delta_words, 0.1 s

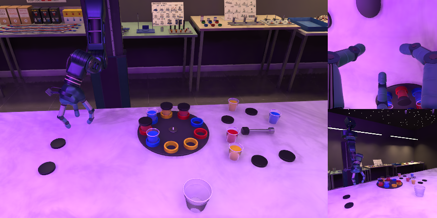R -344 559 791, 0 100 0, 62 0 79, 72, tips 0 -44 153, 38 22 152, -39 22 153. Base. Camera 671, 0 54 84, 100 0 0

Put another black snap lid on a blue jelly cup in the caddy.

R left 51 down 3 near 10 cw 6 open 1t500500500i500500500m499501500 B500500500
